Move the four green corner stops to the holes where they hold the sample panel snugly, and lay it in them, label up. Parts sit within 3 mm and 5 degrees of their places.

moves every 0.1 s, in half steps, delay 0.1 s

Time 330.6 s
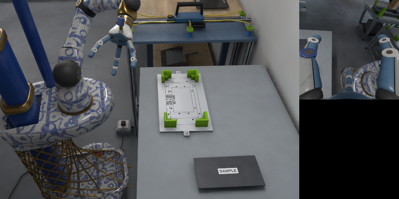C545 R467642435476547415411524538142t500418647i571541647m429541647e426643540

hold
B501498496
B504494484
B508489469
B511484455
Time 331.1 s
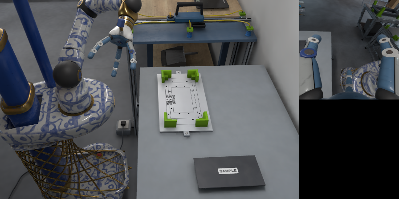C545 R467642430472547416413525542142t500418647i571541647m429541647e432643537

B513479442
B515475433
B516473428
B517473427
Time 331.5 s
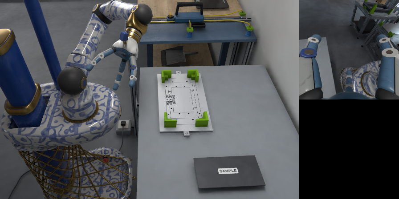C545 R468642408457547423422524558142t500418647i571541647m429541647e453643520

B516474429
B515476436
B513480446
B510484458
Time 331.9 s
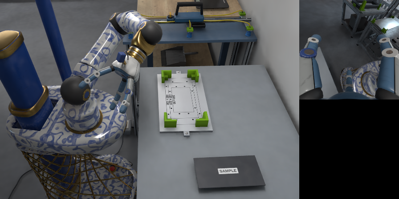C545 R465642387443547432434524571142t500418647i571541647m429541647e471643500

B506490473
hold
hold
hold
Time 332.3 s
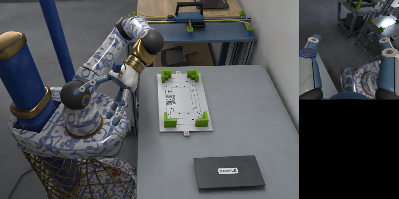C545 R463642382440547435438524574142t500418647i571541647m429541647e475643494

hold
R511504502502494503500t500503500i497499500m503499500
R525510507505486504500t500509500i493496500m507496500
R540514511509478506500t500512500i490494500m510494500
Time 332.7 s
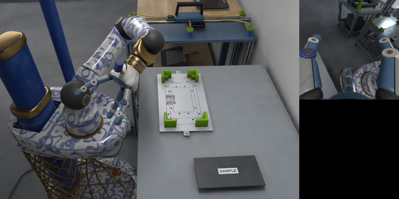C545 R465643382443547433434522572140t500422647i568539647m432539647e473643495

R549518514511472509500t500511500i491494500m509494500
R554520518512468511500t500508500i491495500m509495500
R558522520512466511500t500506500i491495500m509495500
R560522524514466510500t500505500i491495500m509495500
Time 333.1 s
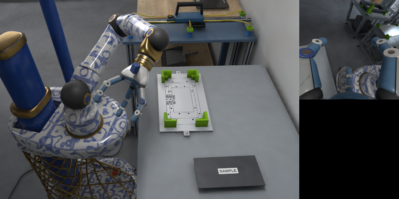C545 R479648387456549425417510555111t500435647i555532647m445532647e465641499

R561522528514466510500t500505500i491495500m509495500
R559520529514466510500t500506500i491495500m509495500
R561520531515466511500t500507500i491494500m509494500
R562520532515466511500t500508500i490494500m510494500
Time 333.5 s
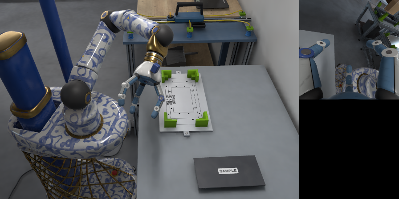C545 R490652392469554421407499536093t500441647i546526647m454526647e458638501

R561520535514466510500t500508500i496498500m504498500
R559520539514466510500t500508500i496498500m504498500
R559518542514466510500t500508500
R557518543514466510500t500498499i497498499m503498499
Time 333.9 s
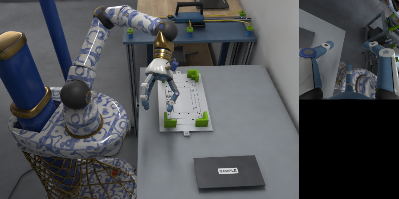C545 R505657402486560422401487508077t500452647i540523647m460523647e452633501

R557520546514466510500t500506499i487493497m513493497e474466487
R556520549514466510500t500502500i499500500m501500500
R556518551514466510500t500507500i495497500m505497500
R554518553515466511500t500502500i506503501m494503501
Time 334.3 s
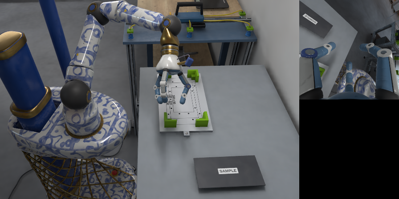C545 R518662412500567426404480482066t500455647i534520646m466520646e447627498

R553520555515466511500
R550520558514466510500
R549520559514466510500
R548520562515466511500
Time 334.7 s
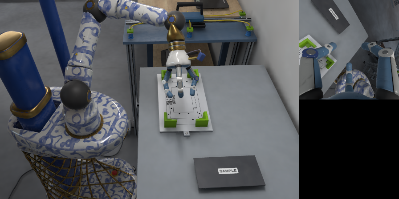C545 R527666423510574433411476461072t500456646i538522646m462522646e446622495

R548520564515466511500
R543522565514466510500
R541522566514466510500
R540522567515466511500e506476474
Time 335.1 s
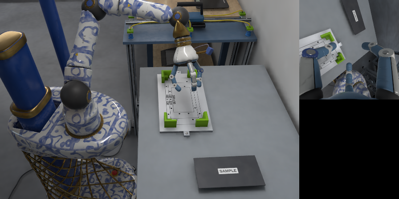C545 R537670438518581444426474438072t500456646i538522646m462522646e446618491

R539522570517464510500e509476471
R536524572517466510500e513482476
R532524573514466510500e516488481
R530526574514466510500
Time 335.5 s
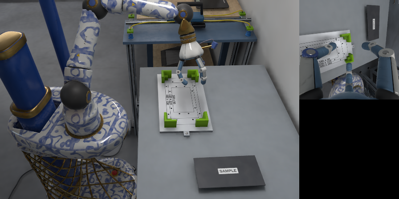C545 R545676454523588458446476419072t500456646i538522646m462522646e449615487

R527526574515466511500
R526526575515466511500
R524528576515466511500
R521528578515466511500
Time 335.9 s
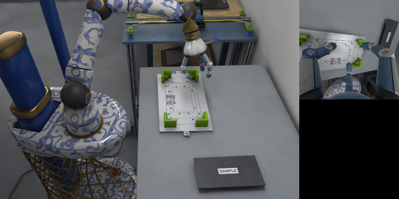C545 R550681470524593473469481407072t500456646i538522646m462522646e454615485

R520530577515466511500
R517532576517466510500e531504488
R515532577517466510500e532508490
R512532577515466511500e533514494
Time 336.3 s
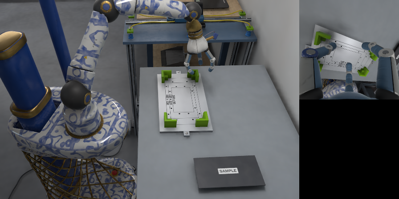C545 R554688488521597489495490401072t500456646i538522646m462522646e460617484

R510536576515466511500
R507536573514468510500e529528509
R504532565513472508500e526532513
R501526553510476508500e519530513
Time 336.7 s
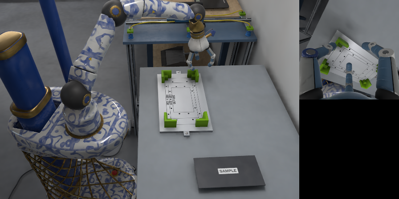C545 R555695505514599503520500402072t500456646i538522646m462522646e467623485

R501520536509482506500e516524513
R501514519
R502508506503498500500
R500504500
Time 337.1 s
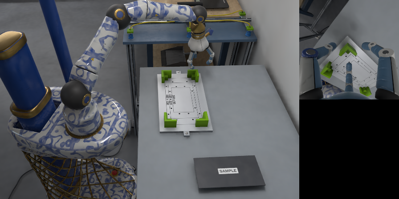C545 R555698509512599507526503403072t500456646i538522646m462522646e469626487

hold
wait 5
R500500497
hold
hold
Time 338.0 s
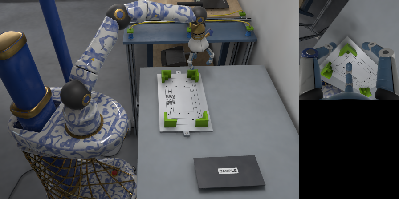C545 R555698509512599507526504403072t500456646i538522646m462522646e469626487

hold
R498508497t500505500i495497500m505497500
R494518495t500511500i490495500m510495500
R492526496t500512500i490494500m510494500
R494530495500498500500t500512500i490494500m510494500
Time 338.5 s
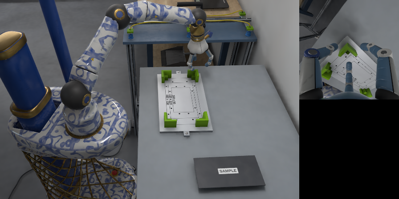C545 R554702508512599507526504403052t500466646i530517646m470517646e468626488

R494534495t500512500i490494500m510494500
R496534498t500512500i490494500m510494500
R499532498t500512500i490494500m510494500
R500528500t500511500i489494500m511494500
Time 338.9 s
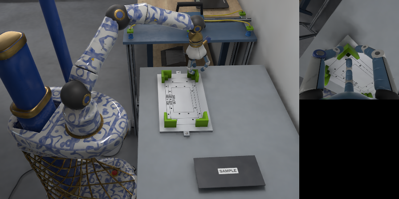C545 R554709507512599507527504404026t500480647i519511647m481511647e468628489

R499520498t500502499i497498499m503498499
R499514498t500505497i493496496m507496496
Rt500509494i489494492m511494492
R500502500t500513494i486492492m514492492
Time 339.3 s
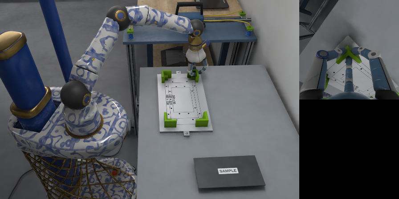C545 R554712507512599507527504404016t500483645i514508644m486507644e468629490

Rt500511495
hold
R502494499
R502486499t500511495
R500476500
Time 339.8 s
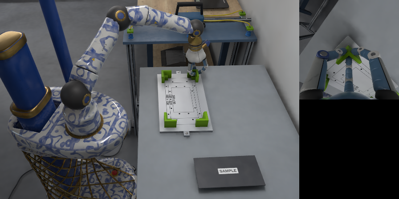C545 R554711507512599507527504404014t500484645i513508644m487507644e468629490

R499472498
R497476492
R493482483
R485490469
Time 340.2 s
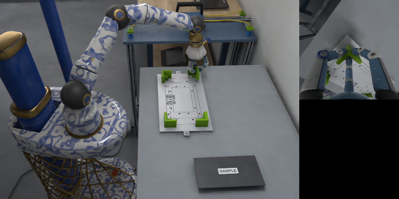C545 R553706506512599507527504404014t500485645i513508644m487507644e467626488

R483498458
R485504464
R491508477
R496506491t500506498i494494497m507496497
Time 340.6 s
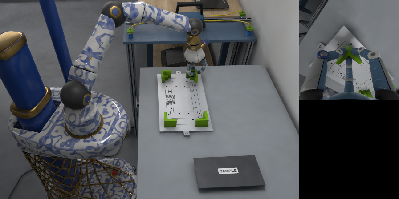C545 R550707499512599507527504404014t500485645i513508644m487507644e464623487

R500504497
R500502500i493494496
R500502500t500507497
hold
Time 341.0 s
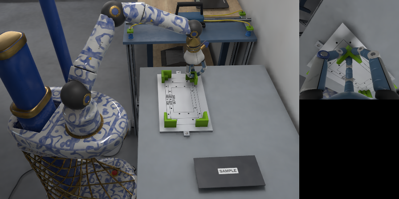C545 R550707499512599507527504404015t500484645i514507645m487508645e464623487

hold
hold
R499500498
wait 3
R500502503498504504500
R498506504497508507500e513510501
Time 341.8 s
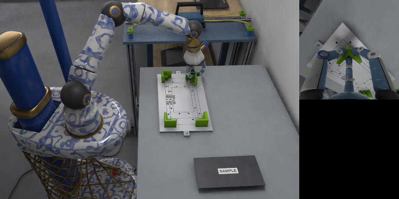C545 R550708499511599506526503403015t500484645i514507645m487508645e465623487

R500506503
R500504500
R500506500
R500510500
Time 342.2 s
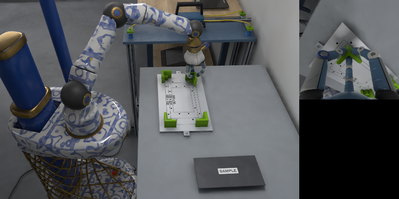C545 R550709499509599506523503403015t500484645i514507645m487508645e466624487

R499514498
R499514498
R500510500
hold
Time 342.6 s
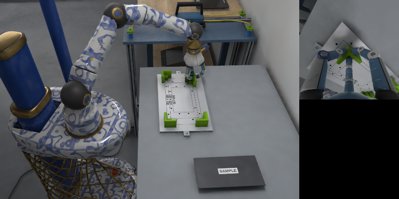C545 R550712499509599505523503403015t500484645i514507645m487508645e466625488

Rt500508496i491495495
Rt500509495i490494494m509494495
Rt500511494i487493492m512493493
Re505492489
Ri488493493e509486481
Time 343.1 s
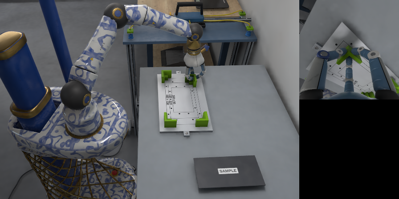C545 R550712499509599505523503403014t500485645i513508644m487508644e467625487

Rt500508496i491494495m509494495e509484479
Rt500503499i497498499m503498499
R500498500t500499500i501500500m499500500
Rt500499500i501501500m499501500
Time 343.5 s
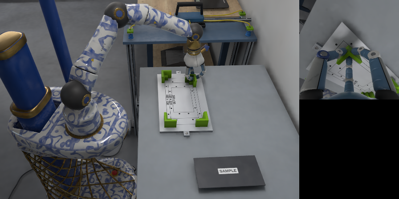C545 R550712499509599505523503403016t500484645i514508645m487508645e468623484

Rt500498500i501501500m498501500
Rt500498500i502501500m498501500
R499496498t500494500i505503500m494503500
R499490498t500487501i511507501m487507501
R500480500t500485501i513508501m486508501
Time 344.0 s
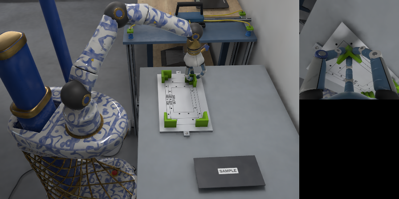C545 R550710499509599506523503403034t500474646i521512645m478513645e467622484

R497462502498496501500t500488501i511506502m489506502
R491450501497490500500i507504501
R483456504493480497500m497502501
R476474507490470497500
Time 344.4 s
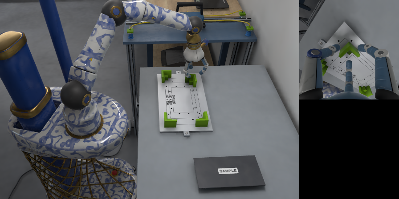C545 R547702500510599503533500406053t500465647i530517646m470517647e464619483

R473486507488464496500e475480496
R472490505488464496500
R470490506488464496500
R471494508488464496500
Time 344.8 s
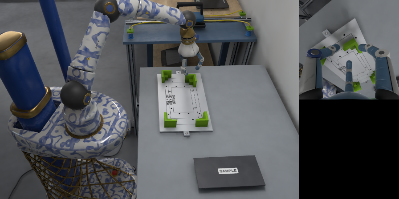C545 R541700501513599498557491418054t500465647i530518646m469518647e458615482

R473494507488464496500
R472494505488464496500
R470494506488464496500
R470496506489464498500
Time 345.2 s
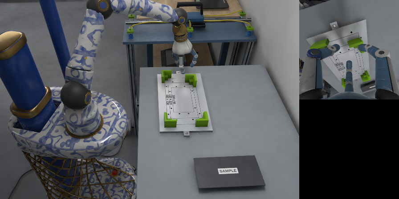C545 R536699502517598494574483435054t500465647i530518646m469518647e452612482

R471496508489464498500e478484489
R470498506488464496500e478484489
R473498507488464496500e476486490
R472500505488466496500e477488492
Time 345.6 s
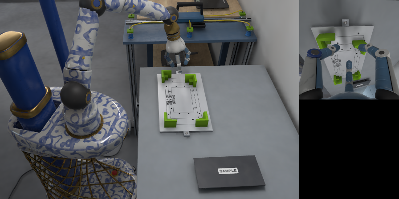C545 R530698503522597490589476462054t500465647i530518646m469518647e447608480

R470502506488464496500e476488490
R470502506488464496500e476488490
R470504506488464496500e477488492
R473506507488466496500e479490491
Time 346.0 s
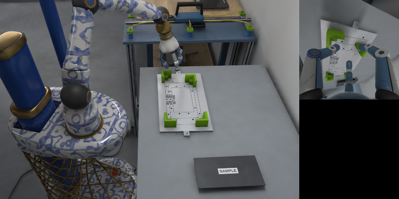C545 R523699505528595489595471489054t500465647i530518646m469518647e441606477

R470506506488464496500
R472506505488464496500
R472506505488464496500
R473506507488466496500
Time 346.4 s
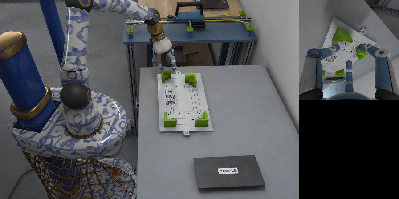C545 R518700506533594488594469513054t500465647i530518646m469518647e437603475

R472506505489466498500
R472506505490466497500
R478506503492474499500
R485504503493484497500
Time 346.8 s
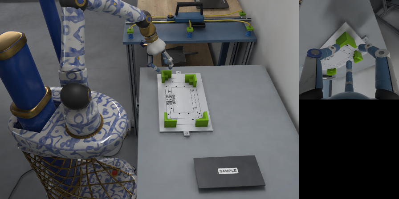C545 R513702507538592490587468537054t500465647i530518646m469518647e433602473

R494504502497492500500
hold
R502502499
hold
